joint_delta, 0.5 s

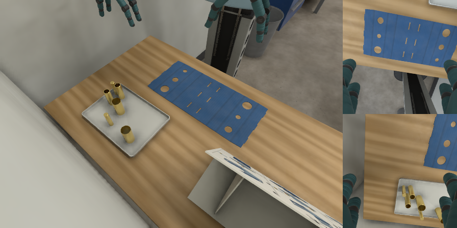R joints 80 55 -57 111 -87 115 144, 432 -242 262, 0 0 -100, 0 100 0, 112, tips 19 -66 131, 19 66 131, -19 66 131, -19 -66 131. L joints 97 40 -67 105 -76 115 -20, 416 144 322, 0 0 -100, 0 -100 0, 112, tips 19 66 131, 19 -66 131, -19 -66 131, -19 66 131. Torso joints 680. Base. Camera 877 245 594, -46 -31 -83, -52 85 -3

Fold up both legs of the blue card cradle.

R516531439548503426322476t500515499i500486499m500486499r500514499 L490575455526507430434477t500485500i500514500m500514500r500486500
